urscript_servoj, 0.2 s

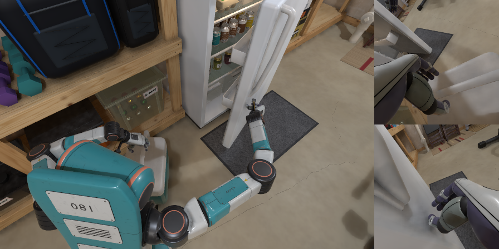R joints 112 58 -98 60 61 -24 119, 862 -508 581, 73 43 -53, 37 -90 -21, 18, tips 15 32 122, 21 65 123, 4 65 123, -12 66 120, -28 67 108. L joints 85 50 -66 124 70 -70 0, 534 86 505, -4 13 -99, -38 91 14, 60, tips 15 -10 122, 22 -85 123, 4 -85 123, -13 -86 119, -28 -87 105. Torso joints 5. Camera 91 -256 1458, 56 9 -83, 14 -99 -2
servoj([1.9511, 1.0181, -1.7164, 1.0466, 1.0642, -0.4233, 2.0807]) # right
rq_move(206) # right
set_thumb([0.015, 0.032, 0.122]) # right
set_index([0.021, 0.065, 0.123]) # right
set_middle([0.004, 0.065, 0.123]) # right
set_ring([-0.012, 0.066, 0.120]) # right
set_little([-0.028, 0.067, 0.108]) # right
servoj([1.4774, 0.8738, -1.1501, 2.1581, 1.2223, -1.2216, -0.0024]) # left
rq_move(90) # left
set_thumb([0.015, -0.010, 0.122]) # left
set_index([0.022, -0.085, 0.123]) # left
set_middle([0.004, -0.085, 0.123]) # left
set_ring([-0.013, -0.086, 0.119]) # left
set_little([-0.028, -0.087, 0.105]) # left
set_torso([0.005])

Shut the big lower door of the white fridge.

servoj([1.9307, 0.9605, -1.6762, 1.0630, 0.9487, -0.4676, 2.1957]) # right
rq_move(197) # right
set_thumb([0.015, 0.028, 0.123]) # right
set_little([-0.028, 0.068, 0.108]) # right
servoj([1.4761, 0.8735, -1.1500, 2.1576, 1.2200, -1.2208, -0.0004]) # left
set_thumb([0.015, -0.011, 0.122]) # left
set_index([0.021, -0.085, 0.123]) # left
